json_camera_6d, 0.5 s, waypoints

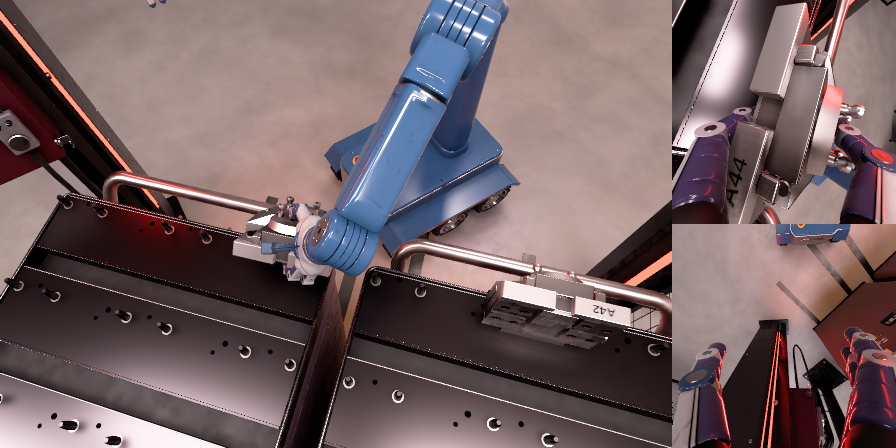R -411 -526 1001, 7 45 89, 48 77 -42, 126, tips 0 -75 146, 12 74 147, -12 74 147. L -75 41 825, -36 7 93, -2 -100 7, 74, tips 0 62 145, 12 -24 147, -12 -35 145. Camera 815, -6 -45 -89
{"right": {"position": [-0.411, -0.526, 1.001], "rotation": [0.873, -0.457, 0.167, 0.482, 0.766, -0.425], "gripper": 0.126, "thumb": [0.000, -0.075, 0.146], "index": [0.012, 0.074, 0.147], "middle": [-0.012, 0.074, 0.147]}, "left": {"position": [-0.075, 0.041, 0.825], "rotation": [-0.932, -0.008, -0.362, -0.018, -0.998, 0.068], "gripper": 0.074, "thumb": [0.000, 0.062, 0.145], "index": [0.012, -0.024, 0.147], "middle": [-0.012, -0.035, 0.145]}}

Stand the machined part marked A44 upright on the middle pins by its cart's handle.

{"right": {"position": [-0.411, -0.526, 1.001], "rotation": [0.873, -0.458, 0.167, 0.483, 0.766, -0.424], "gripper": 0.126, "thumb": [0.000, -0.075, 0.146], "index": [0.012, 0.074, 0.147], "middle": [-0.012, 0.074, 0.147]}, "left": {"position": [-0.076, 0.043, 0.826], "rotation": [-0.931, -0.007, -0.365, -0.022, -0.997, 0.077], "gripper": 0.054, "thumb": [0.000, 0.028, 0.145], "index": [0.012, 0.000, 0.138], "middle": [-0.012, -0.026, 0.145]}}
